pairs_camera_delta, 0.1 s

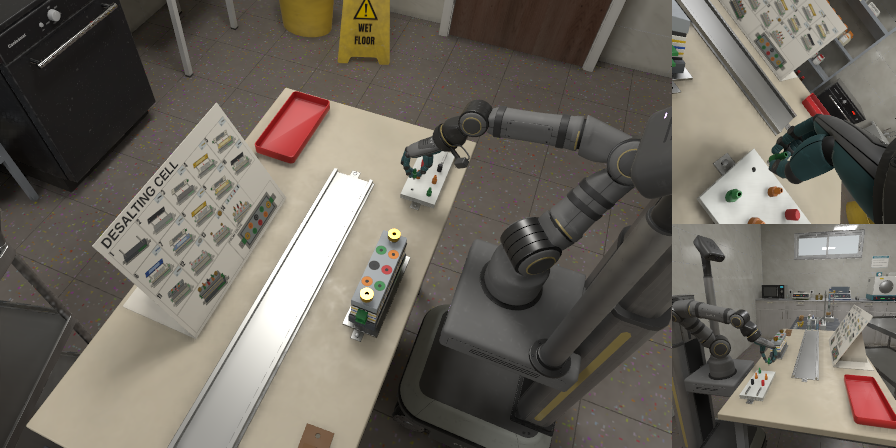R 195 -126 1276, 0 59 80, -97 -20 15, 5, tips 12 30 104, 20 48 105, 5 48 105. Base. Camera 1033, 0 -60 -80

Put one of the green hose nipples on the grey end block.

position x=-7 y=-16 z=-58 rotation rx=-0.1 ry=+0.0 rz=+0.0 grip=-5 thumb thumb_x=+1 thumb_y=+8 thumb_z=-3 index index_x=-1 index_y=-4 index_z=-1 middle middle_x=+0 middle_y=-4 middle_z=-1 | base forward=+0 left=+0 turn_left=+0.0
